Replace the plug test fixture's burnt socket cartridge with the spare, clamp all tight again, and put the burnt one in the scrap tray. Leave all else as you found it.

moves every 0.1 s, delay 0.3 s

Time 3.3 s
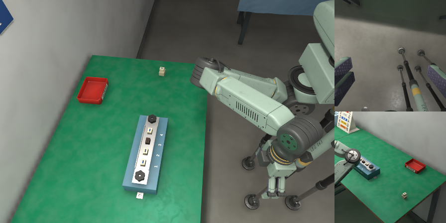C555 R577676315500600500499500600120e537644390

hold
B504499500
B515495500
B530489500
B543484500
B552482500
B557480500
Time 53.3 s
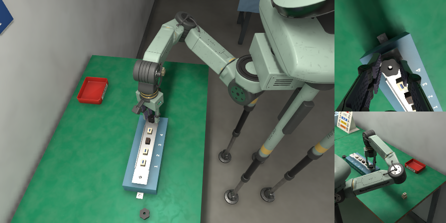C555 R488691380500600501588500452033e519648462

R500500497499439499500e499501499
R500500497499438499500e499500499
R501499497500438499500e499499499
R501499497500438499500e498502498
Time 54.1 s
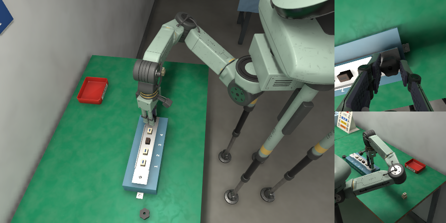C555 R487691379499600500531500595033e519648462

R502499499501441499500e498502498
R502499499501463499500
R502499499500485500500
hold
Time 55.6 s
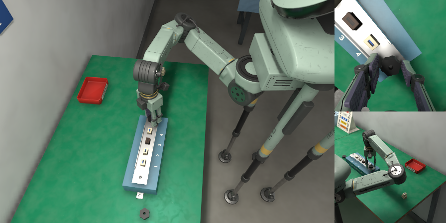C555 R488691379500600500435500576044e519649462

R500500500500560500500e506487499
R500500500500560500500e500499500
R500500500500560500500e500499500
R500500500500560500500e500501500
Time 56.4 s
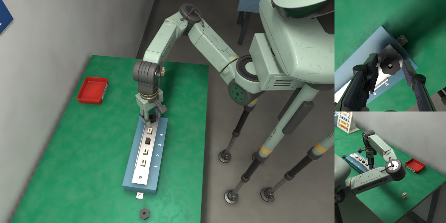C555 R488692379500600500584500554044e523639461

R500499500500560501500e500501500
R500500500500561500500e499502500
R500500500500560500500e498502500
R500500500500561500500e499502500
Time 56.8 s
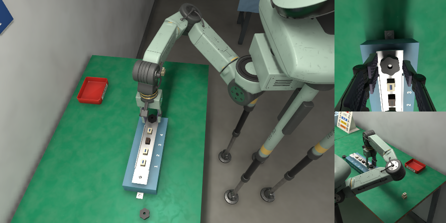C555 R488692379500600500598500482044e523639461

R500500500500561500500e501498500
R500501500500560500500e500501500
R500500500500561500500e501498500
R500500500500560500500e500501500
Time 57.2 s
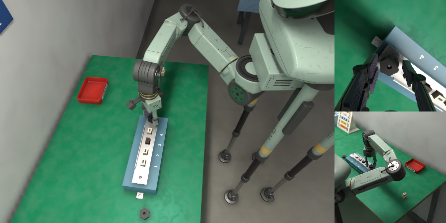C555 R488691379500600500540500408044e523640461

R500499501500560500500e500500500
R500500500500559500500e500499500
R500500500500561500500e499500500
R500500500500556500460e501498500
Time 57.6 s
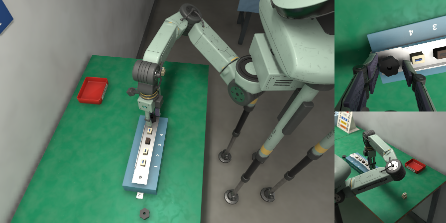C555 R488691379500600500464500407044e523639461

R500500500500538500460e502496499
R500500500500517500460e502496499
R500500500500505500464e500498499
hold
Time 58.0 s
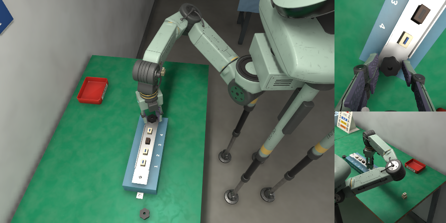C555 R488691379500600500404500472039e523639462

hold
hold
R500500500500475500500
R500500500500450500500
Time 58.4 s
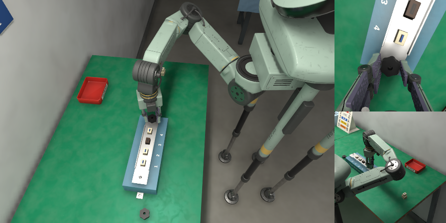C555 R488691379500600500402500480033e523638461

R500500500500440500500e487528500
R499500499500440500500e489523499
R499500499500438500500e495510499
R499500500500438500500e498504500
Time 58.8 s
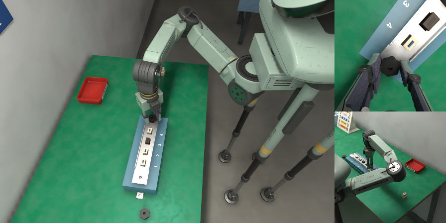C555 R488691379500600500421500439033e522642462

R499500499500439500500e499501500
R499500499500439500500e500497499
R499500498500439500500e499499499
R499500498500439500500e501497499
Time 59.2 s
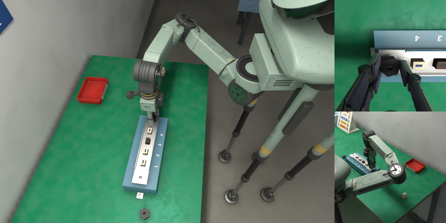C555 R488691379500600500497500400033e519648462

R499500498500438500500e498502499
R499500498499439500500e499499499
R499500497499440500500e499501499
R499499497499439500500e500498499
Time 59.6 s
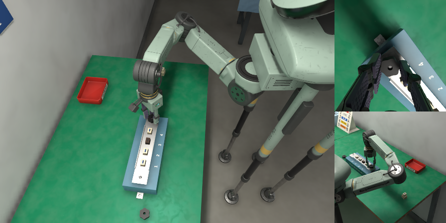C555 R488691379500600501575500434033e519648462

R500500497499438499500e500498499
R500500497499438499500e499499499
R500500497500438499500e498502499
R500500497500439499500e498502498
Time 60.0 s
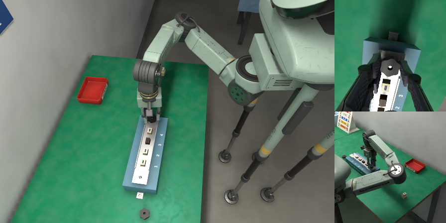C555 R488691379500600501599500515033e519648462

R500500497500439499500e500498499
R501500498500439499500e498501499
R501500498500438499500e499499499
R501500498500439499500e497502498
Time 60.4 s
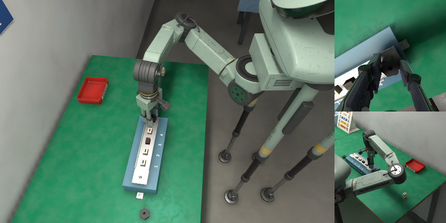C555 R488691379499600501551500586033e519648462

R501500498500438499500e500497498
R501500498501443499500e498501498
R501500499501463500500e497504498
R501500499500486500500
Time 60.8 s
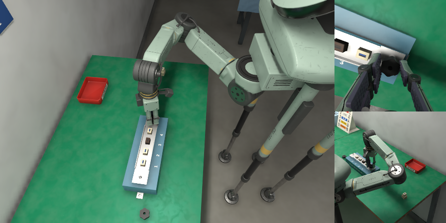C555 R488691379499600500466500594033e519648462

hold
hold
R500500500
hold
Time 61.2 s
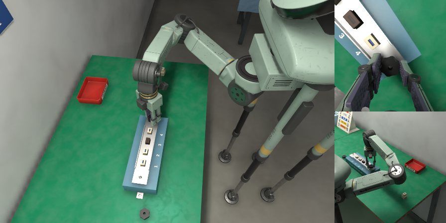C555 R488691379500600500429500571033e518649462

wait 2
R501500499500501500515
R501500499500507500511
R501500499500527500500
R500500500500547500500
R499500501500558500500
R499500501500561500500
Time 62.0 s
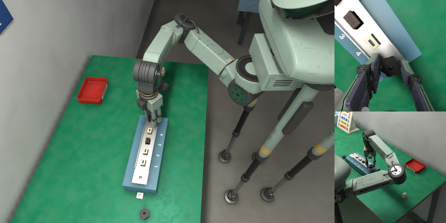C555 R488691379500600500432500573039e518649462

R500500500500561500500e506487499
R501500500500561500500e501498500
R500500500499560500500e501499501
R500499500500561501500e500501501
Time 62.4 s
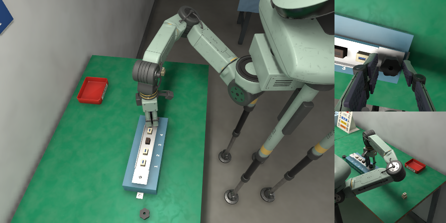C555 R488691379500600501489499599044e522640461

R500499500500560500500e501498500
R500500499500560500500e500501500
R500500500500561500500e500500500
R500500500500560500500e500500500
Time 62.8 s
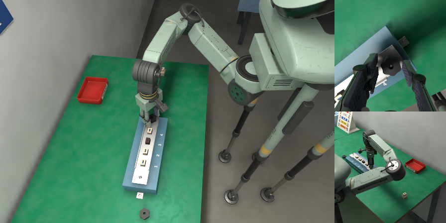C555 R488691379500600500577500563044e523639461

R499500500500561500500e499503501
R500500500500562500500e500502500
R500500500500561500500e500501500
R500500501500561501500e500500501
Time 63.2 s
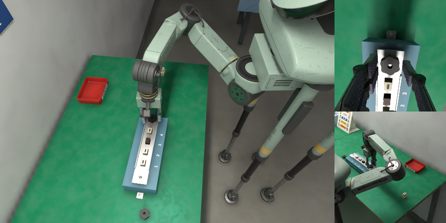C555 R488691379500600500599500483044e523639461

R500500500500559501500e501498500
R500500500500561500500e500501500
R500500500500560500500e501498499
R500500500500560500500e500499500
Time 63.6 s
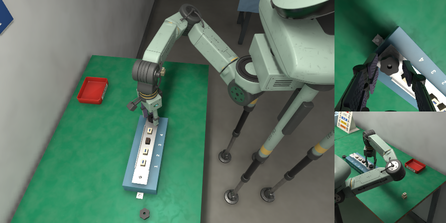C555 R488691379500600500549500413044e523640461

R500500500500561500500e500499500
R500500500500560500500e500500500
R500500500500560500500e498503500
R500500500500558500460e501498500
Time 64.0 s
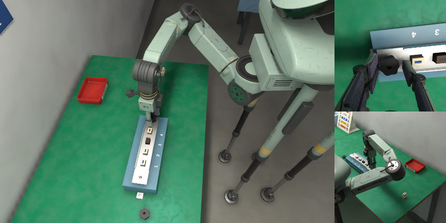C555 R488691379500600500465500406044e523639461

R500500500500538500460e503494499
R500500500500518500460
R500500500500504500460
hold
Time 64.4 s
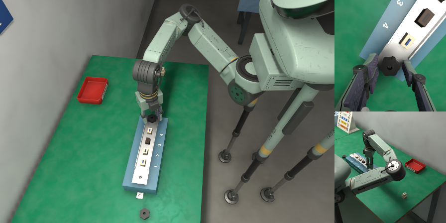C555 R488691379500600500407500464044e523639461

hold
hold
hold
R500500500500476500500
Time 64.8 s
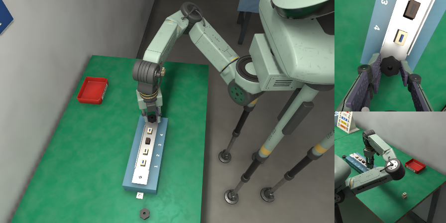C555 R488691379500600500402500479033e524638461

R500500500500451500500
R500500500500439500500
R500500500500440500500
R499500499500439500500e493514499
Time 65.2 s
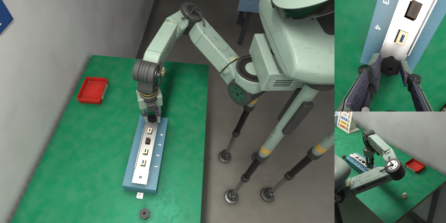C555 R488691379500600500403500477033e523639461

R499500499500438500500e496506499
R499500499500439500500e499499499
R499500499500439500500e500496499
R499500499500438500500e499500499
